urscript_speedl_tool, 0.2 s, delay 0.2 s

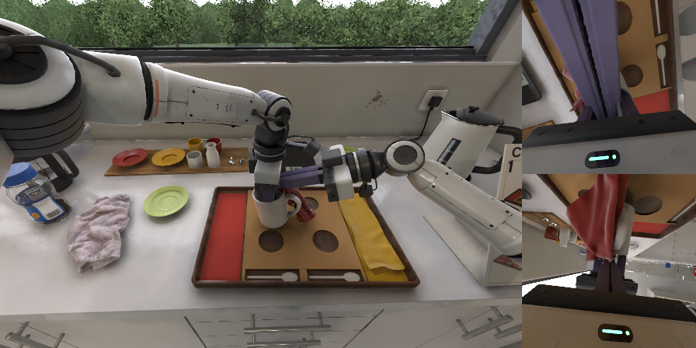R 26 316 358, -92 37 16, -17 0 -99, 2. L 23 402 357, 3 100 0, -15 0 -99, 36. Base. Head -3 39. Camera 466, 0 63 78, 100 0 0

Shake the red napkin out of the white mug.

speedl(in_tool([-0.008, -0.001, 0.009, 0.00, 0.00, 0.00]), a=5) # right
rq_move(254) # right
speedl(in_tool([0.006, 0.001, 0.002, 0.00, 0.00, 0.00]), a=5) # left
rq_move(116) # left
set_base([0.000, 0.000, 0.00])
set_head([0.00, 0.00])
